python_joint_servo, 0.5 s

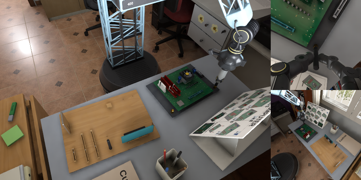R joints -2 51 14 90 -16 42 -97, 782 157 836, 0 0 -100, -52 86 1, 6, tips 0 -16 175, 30 105 171, 0 14 177, -30 105 171. Torso joints 506. Camera 1146 -508 1552, -55 27 -79, 45 89 -1
arm.servo_j([-0.044, 0.882, 0.248, 1.572, -0.281, 0.725, -1.696])
arm.gripper.move(0.006)
arm.move_thumb(0.000, -0.016, 0.175)
arm.move_index(0.030, 0.105, 0.171)
arm.move_middle(0.000, 0.014, 0.177)
arm.move_ring(-0.030, 0.105, 0.171)
torso.move(0.506)

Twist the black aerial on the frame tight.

arm.servo_j([-0.206, 0.866, 0.011, 1.572, -0.016, 0.706, -0.887])
arm.gripper.move(0.000)
arm.move_thumb(0.000, -0.004, 0.171)
arm.move_index(0.030, 0.098, 0.175)
arm.move_middle(0.000, -0.004, 0.169)
arm.move_ring(-0.030, 0.099, 0.175)
